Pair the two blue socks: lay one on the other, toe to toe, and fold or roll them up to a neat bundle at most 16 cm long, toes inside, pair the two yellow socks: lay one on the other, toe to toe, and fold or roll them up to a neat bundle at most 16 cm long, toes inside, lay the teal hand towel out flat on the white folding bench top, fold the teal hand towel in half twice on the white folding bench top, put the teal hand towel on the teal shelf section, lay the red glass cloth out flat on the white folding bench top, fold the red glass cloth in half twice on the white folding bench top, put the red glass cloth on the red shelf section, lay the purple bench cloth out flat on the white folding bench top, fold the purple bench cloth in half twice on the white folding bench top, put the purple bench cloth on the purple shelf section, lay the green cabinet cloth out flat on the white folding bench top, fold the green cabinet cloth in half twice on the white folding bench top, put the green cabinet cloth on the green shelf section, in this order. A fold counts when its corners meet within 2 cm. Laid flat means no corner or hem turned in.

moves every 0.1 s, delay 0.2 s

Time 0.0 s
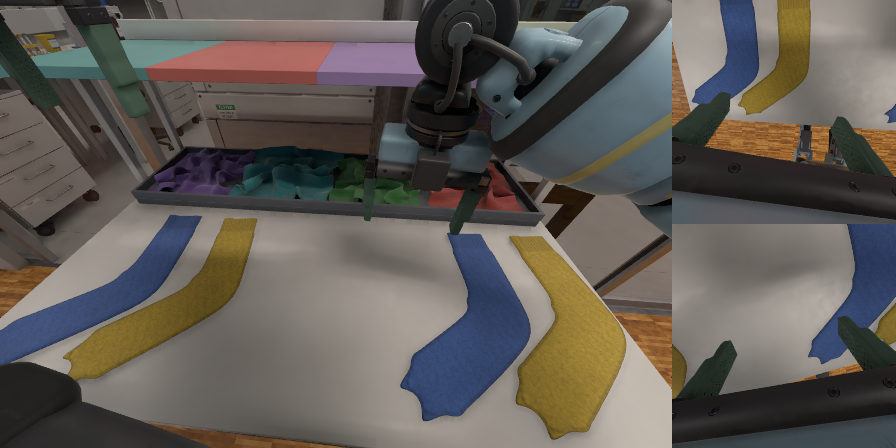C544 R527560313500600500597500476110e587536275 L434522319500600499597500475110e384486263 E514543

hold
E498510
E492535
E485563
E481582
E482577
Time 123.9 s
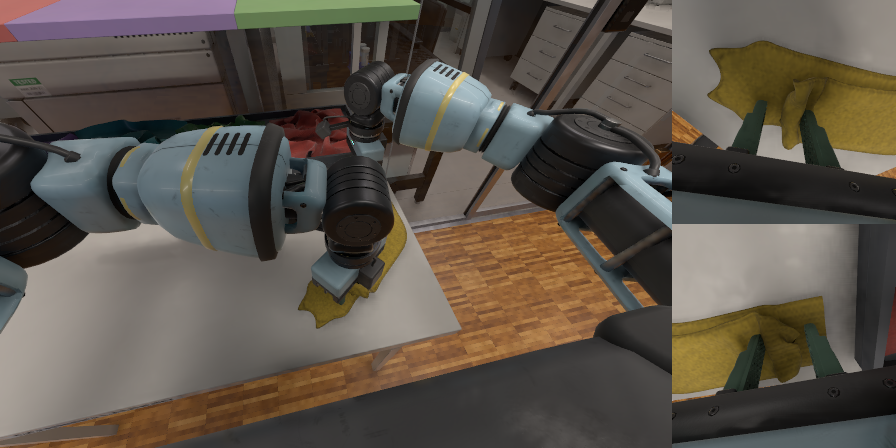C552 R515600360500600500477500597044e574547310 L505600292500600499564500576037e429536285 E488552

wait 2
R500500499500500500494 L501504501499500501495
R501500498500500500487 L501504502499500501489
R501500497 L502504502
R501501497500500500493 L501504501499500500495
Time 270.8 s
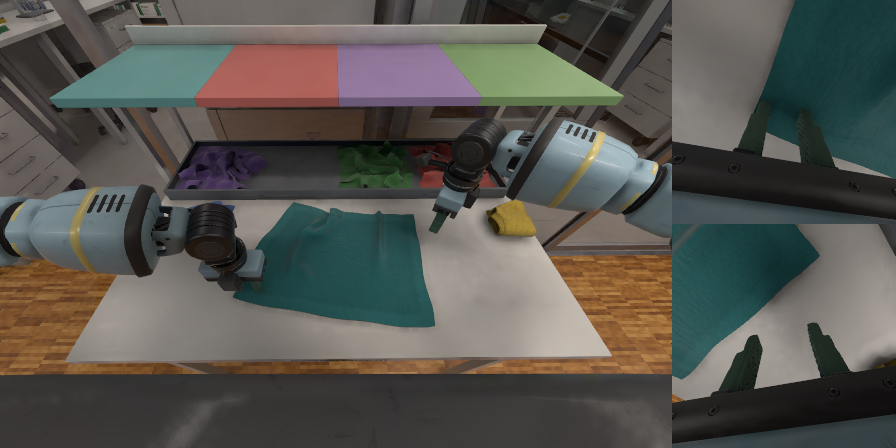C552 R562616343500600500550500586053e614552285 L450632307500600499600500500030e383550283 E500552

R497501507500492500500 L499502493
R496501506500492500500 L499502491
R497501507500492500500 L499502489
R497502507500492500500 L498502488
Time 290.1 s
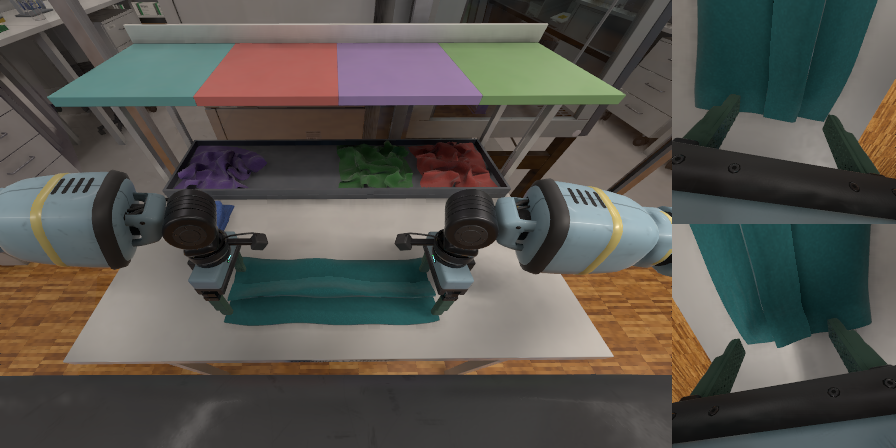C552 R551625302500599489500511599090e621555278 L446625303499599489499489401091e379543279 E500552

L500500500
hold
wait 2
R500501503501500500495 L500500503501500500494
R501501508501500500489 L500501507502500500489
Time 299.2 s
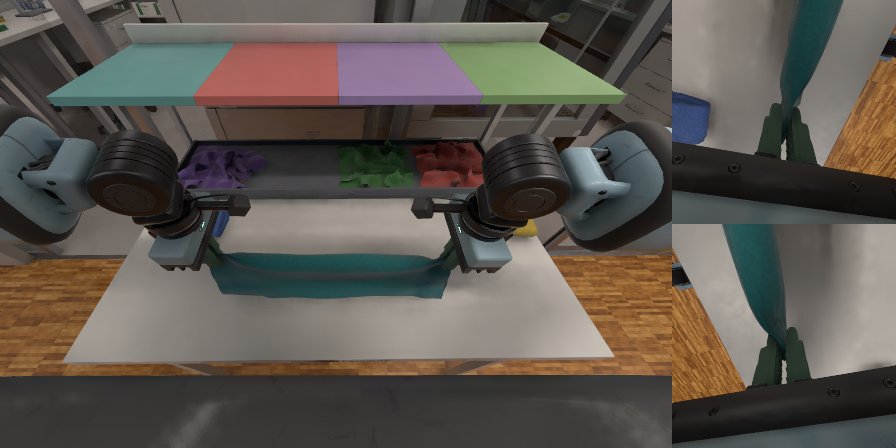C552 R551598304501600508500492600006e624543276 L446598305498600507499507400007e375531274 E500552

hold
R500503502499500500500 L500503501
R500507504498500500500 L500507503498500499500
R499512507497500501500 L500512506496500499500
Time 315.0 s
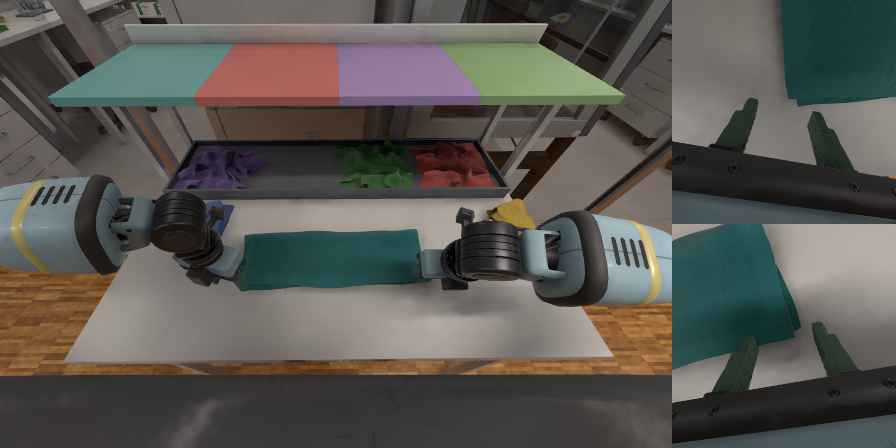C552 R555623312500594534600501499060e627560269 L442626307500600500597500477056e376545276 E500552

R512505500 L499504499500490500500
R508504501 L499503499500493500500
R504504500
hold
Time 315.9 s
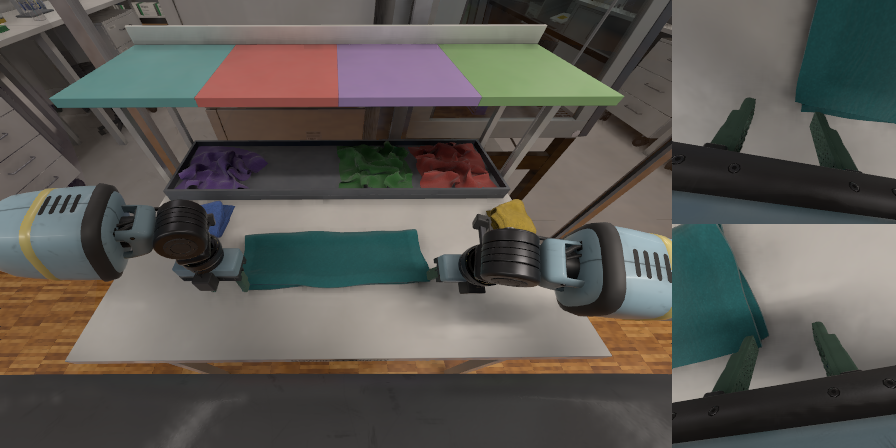C552 R563627312500594534600501499060e632560263 L441629306500600500600500499061e375547275 E500552

R498504502500499499500 L500504500
R498506503 L500506500
R498507504 L501507500
R497507505 L501508500
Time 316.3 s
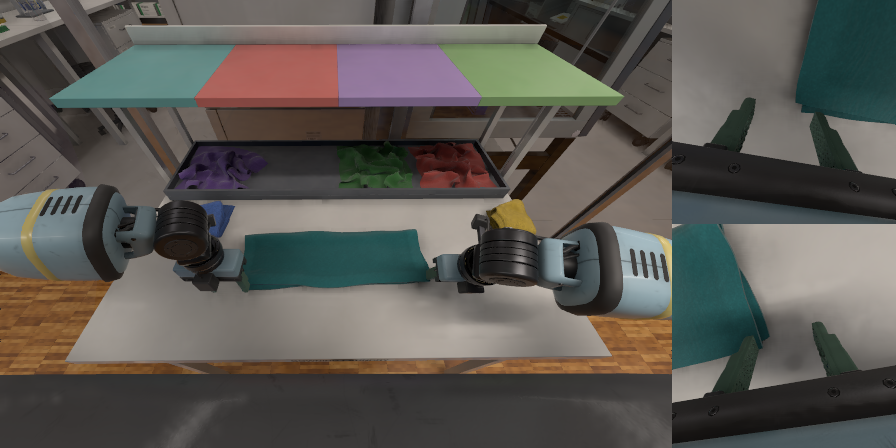C552 R563628313500594534600500499060e631560263 L441630306500600500600500499061e375548275 E500552

R497507504 L500507500
R498505502501499500500 L499505500
R499503501 L499503500
R500502501500500500500
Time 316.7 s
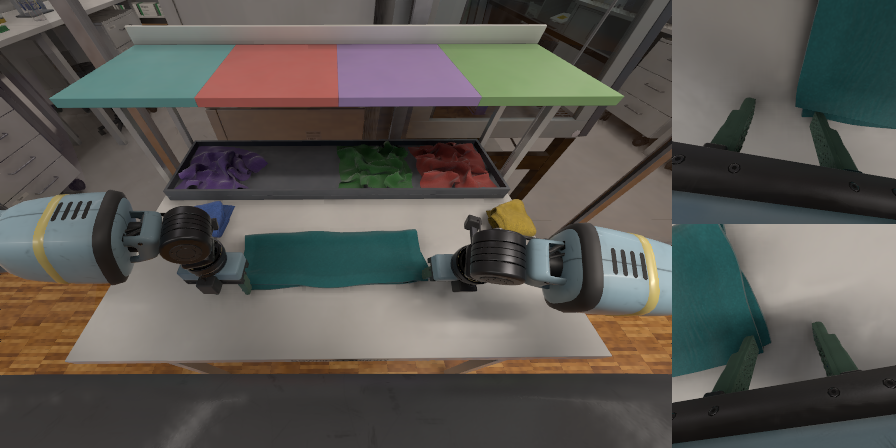C552 R562631315500594534600500500059e630562265 L441633306500600500600500499061e376549276 E500552

hold
hold
R501502500
R503502501
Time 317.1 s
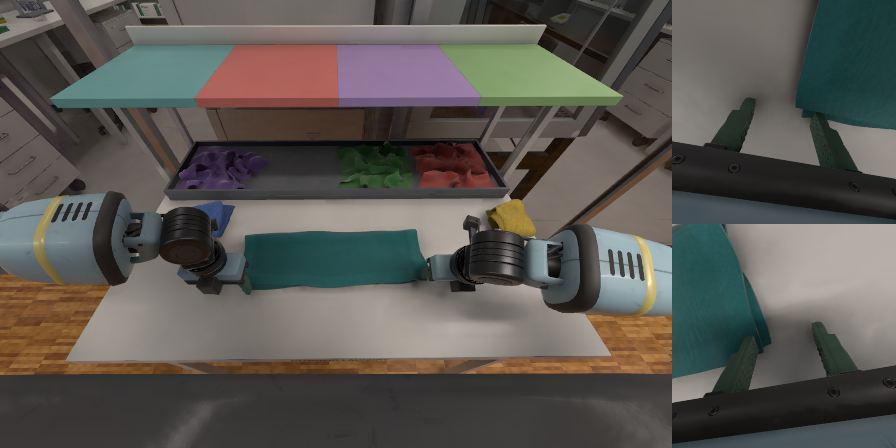C552 R561631315500594535600500500059e630562265 L441633306501600500600499499061e376549276 E500552

R505503501
R506503501
R507503501499501499500
R508503501
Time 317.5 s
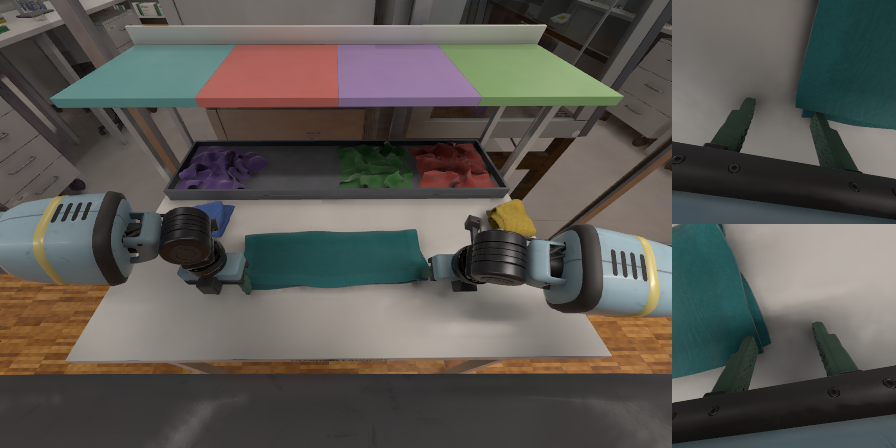C552 R562632315499594535600501501060e630562264 L441633306501600500600499499061e376549276 E500552

R507503501
R505504500 L499502500499500501500
hold
hold
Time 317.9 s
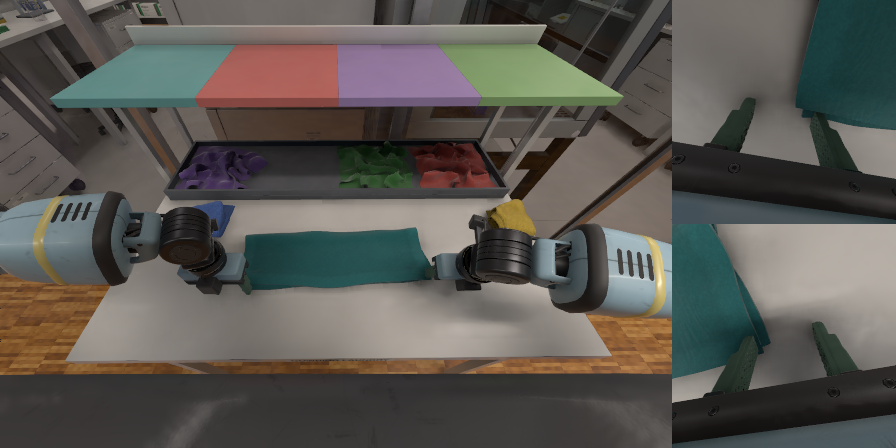C552 R564632316499594534600501500060e631561263 L441633306501600500600499499061e376549276 E500552

hold
R504504500
R506504500499500498500
R506504500
R506504500
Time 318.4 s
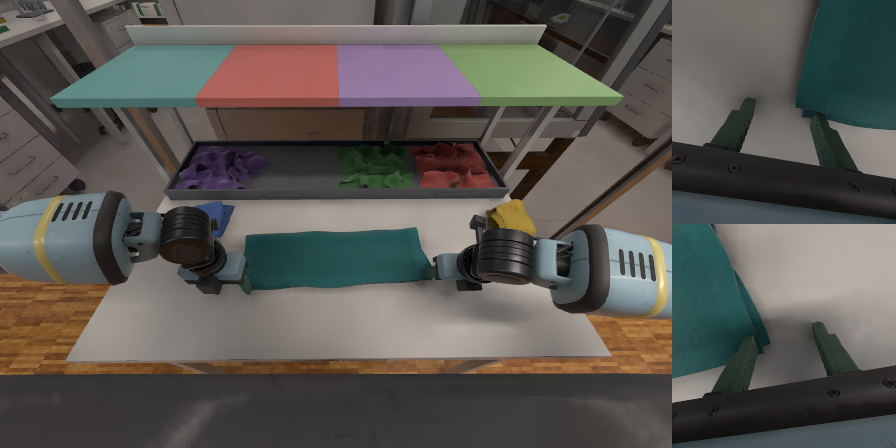C552 R565632316499594534600501500060e632561263 L441633306501600499600499499061e376549276 E500552

R506504500
R506504500
R506505501
R506505501
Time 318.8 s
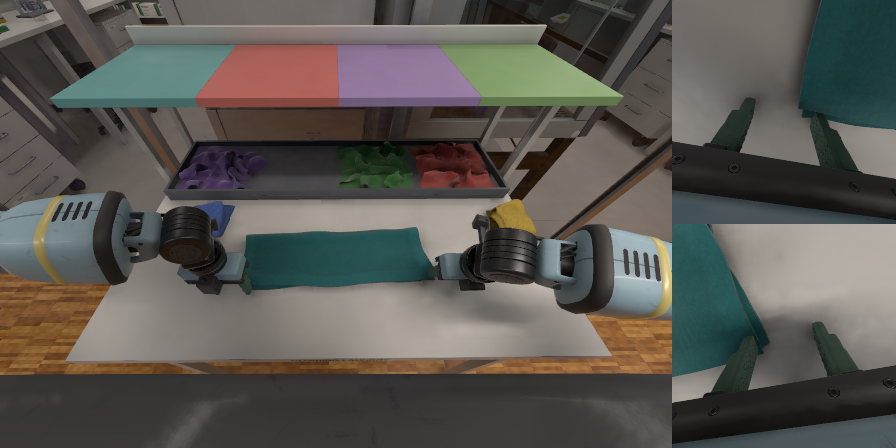C552 R566632316499594534600501500060e632561262 L441633306501600499600499499061e376549276 E500552

hold
R505505500
hold
hold
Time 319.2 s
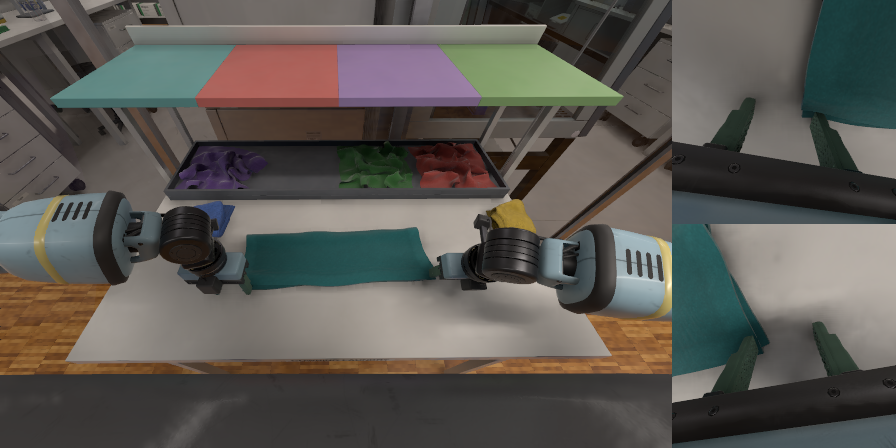C552 R567632316498594534600501500060e633561261 L441633306501600499600499499061e376549276 E500552

R504504500
hold
R504503500
hold
R504502500
R503502500
R503502500
R503501500
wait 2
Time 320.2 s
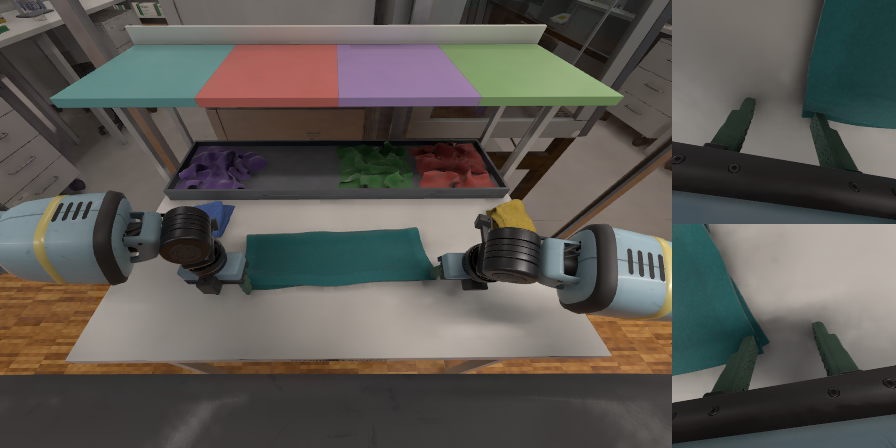C552 R567631316499594534600501500060e633560261 L441633306501600499600499499061e376549276 E500552

R502500501
hold
hold
R501500500
R500500500
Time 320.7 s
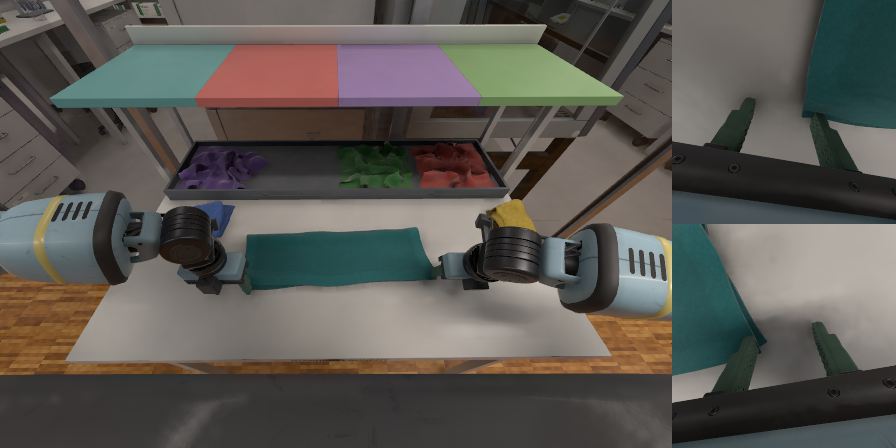C552 R568631316500594534600500500060e633560261 L441633306501600499600499499061e376549276 E500552

hold
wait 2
R500495500 L499496500
R500489500 L499490500
R500485500 L500487500
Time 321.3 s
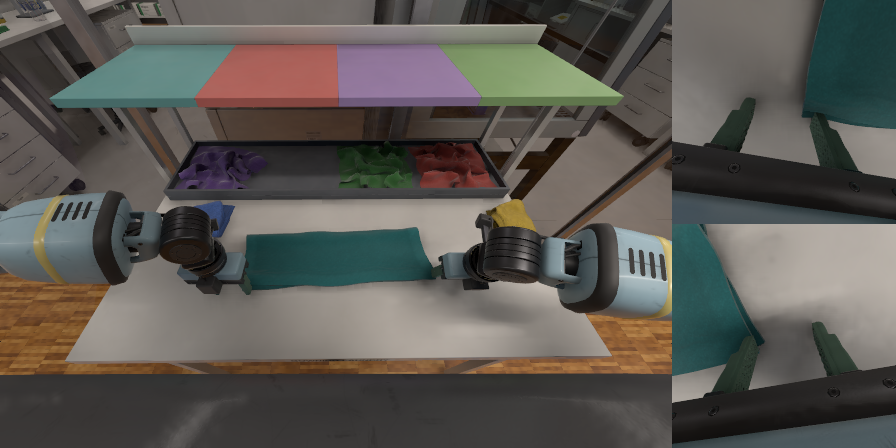C552 R568631316500594534600500500060e633560261 L441633306501600499600499499061e376549276 E500552

R500486500 L500487500
R500492500e501494502 L500492500
R500497500 Le500496501
L500500500
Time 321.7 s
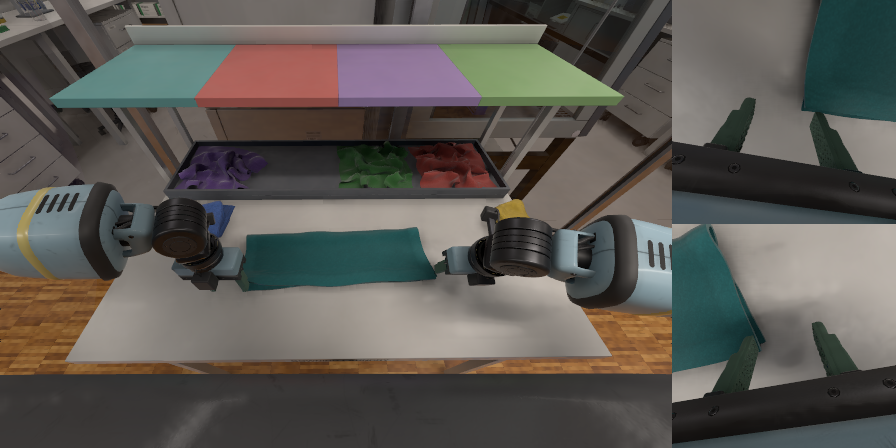C552 R568625316500594534600500500060e634558260 L441627306500600499600500499061e375547275 E500552

hold
hold
hold
hold
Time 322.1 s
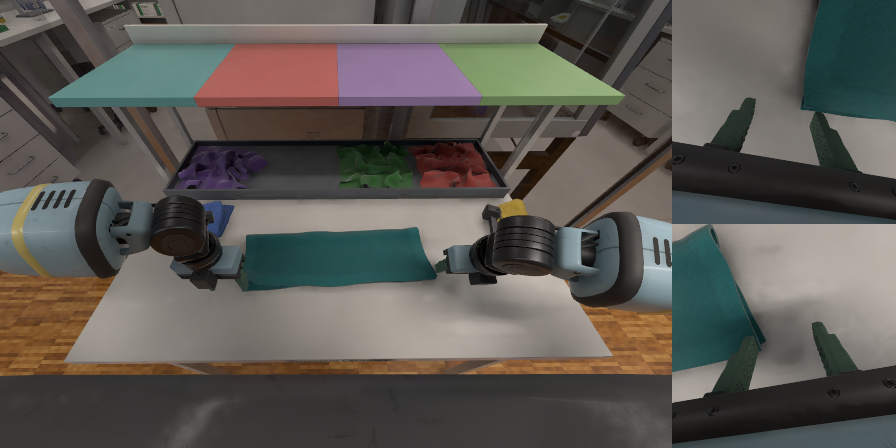C552 R568625315501594534600499500060e634557261 L441627306500600499600500499061e375546275 E500552

R499501500
hold
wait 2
R498497499 L501499495
R495493499 L502497490
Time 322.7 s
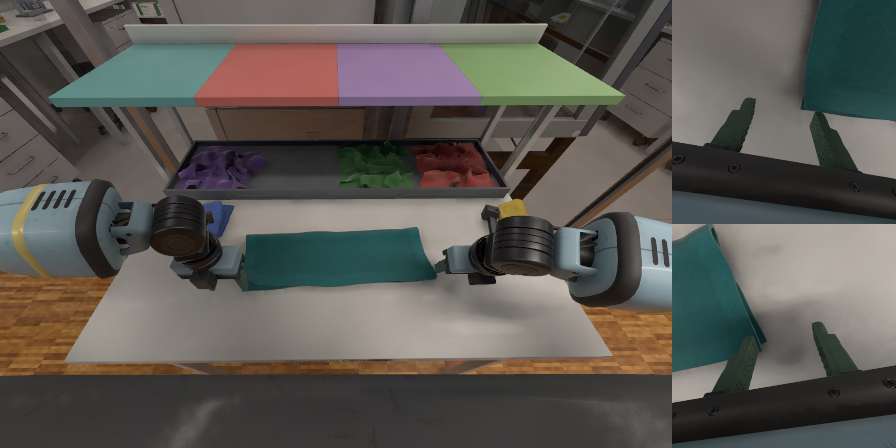C552 R568625315501594534600499500060e634557261 L441627306500600499600500499061e375546275 E500552

R491490499 L503495488
R487489499501500500500 L504493490
R483491499502499500500 L506489498
R478493499503498500500 L508485506
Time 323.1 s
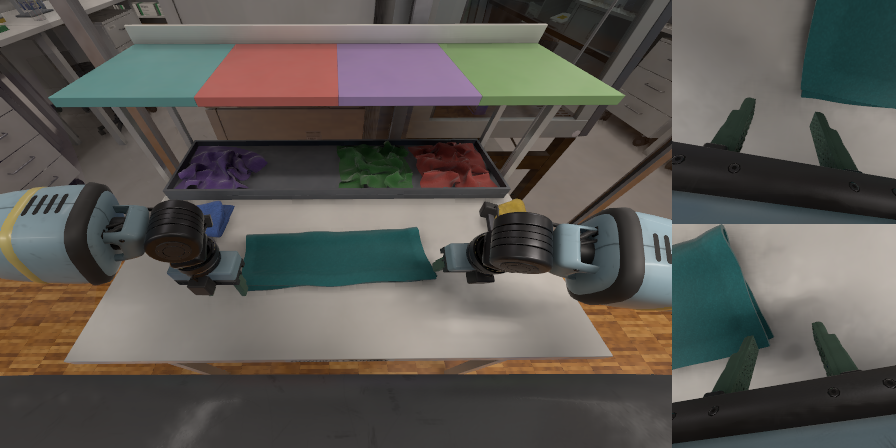C552 R565622315500594534600499500060e633556262 L442625302500600499600500499061e374546274 E500552

R473495499504498499500 L511482515
R468496499505498499500 L514480521
R465497498504498499500e476507526 L516482524
R466498498503498499500e474506526 L517486526
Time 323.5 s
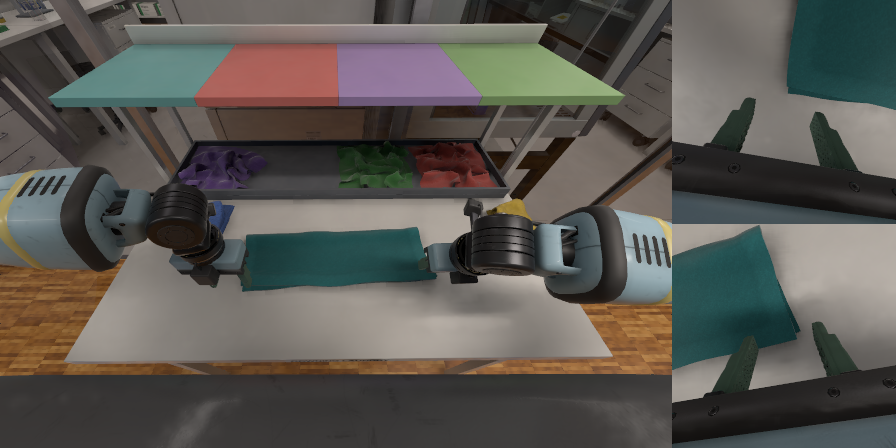C552 R555619315500592539600499502060e628558269 L446618306500600499600500499061e376543277 E500552

R467499499e473507524 L519493528500499500500
R468501500e472508522 L521499529
R468501500e472507521 L524501532499498500500
R469502500e471507519 L525502535498498500500
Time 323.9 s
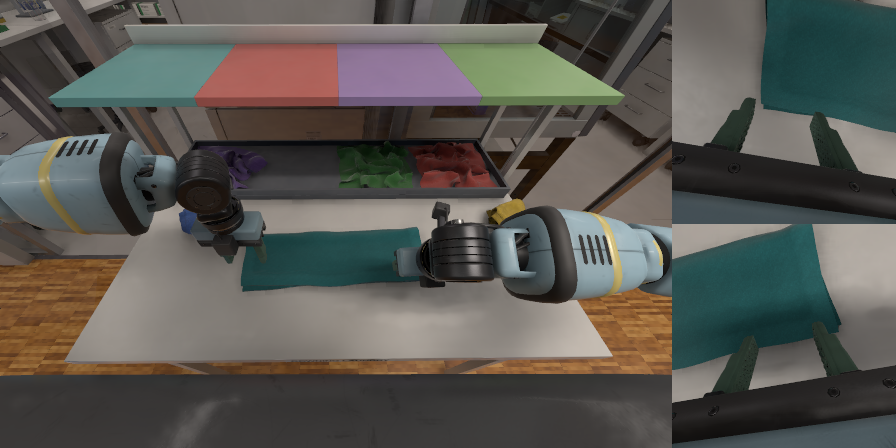C552 R540618314501591542600497504060e617561279 L454614317500600499600500500061e384541284 E500552

R469502500e472507517 L527503534498498500500
R471502499e472507515 L528503532498498499500
R473502499e474506513 L528504526498498499500
R475502499e476505510 L528505520499498500500
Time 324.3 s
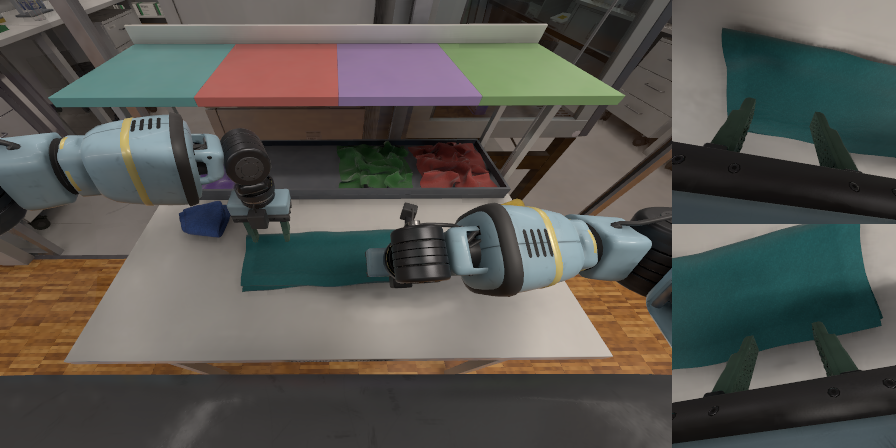C552 R527619314501591542600497504060e605564288 L465614331500600495600500503061e399542293 E500552

R477502500e478505508 L528506513
R479504500e480505507 L528507508
R480506499 L529510505
R480505499 L531510505
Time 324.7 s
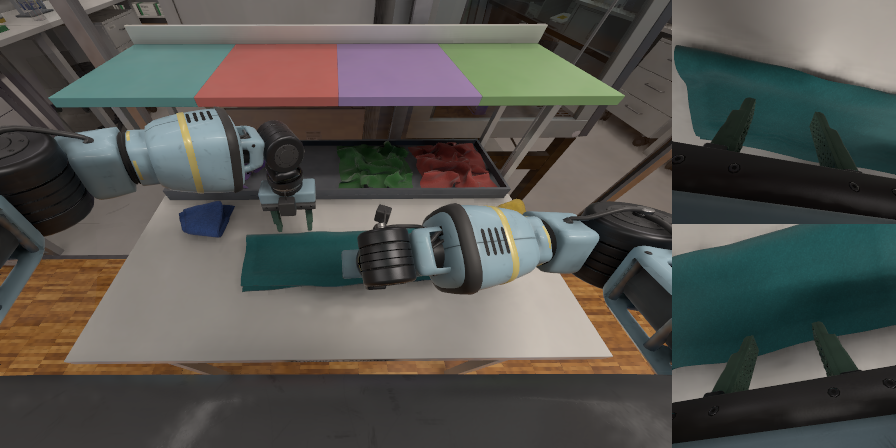C552 R516620314501591542600497504060e594567292 L477617339500600493600500505061e413545299 E500552

R482506500 L530511504e530506505
R483506501 L529511504e530505504
R485506500 L526510504
R488505499 L522509503
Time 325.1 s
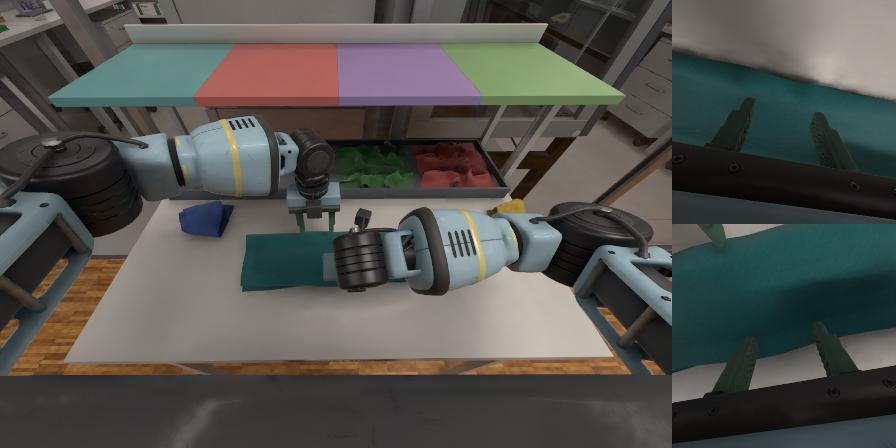C552 R508622314501591542600497504060e585569295 L490621341500600494600500505061e426548302 E500552

R491503500 L515506502
R494502500 L510505501
hold
hold
